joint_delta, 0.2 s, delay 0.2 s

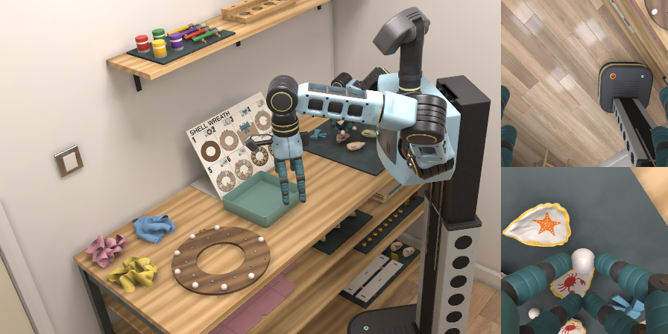R joints -44 22 67 112 43 -98 -44, 114 -613 109, -1 -15 -99, 100 1 -1, 15, tips 18 -17 131, 19 15 132, -19 5 130, -19 -9 130. L joints -17 141 28 76 -43 102 -78, 451 356 525, 0 0 -100, 0 -100 0, 112, tips 19 66 131, 19 -66 131, -19 -66 131, -19 66 131. Torso joints 771. Base. Camera 566 1429 1242, -2 -85 -53, -99 9 -10

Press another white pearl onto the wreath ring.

R555527348612458455609485t500502499i500496499m500499500r500501499 L500500500499500500500500 B500500500
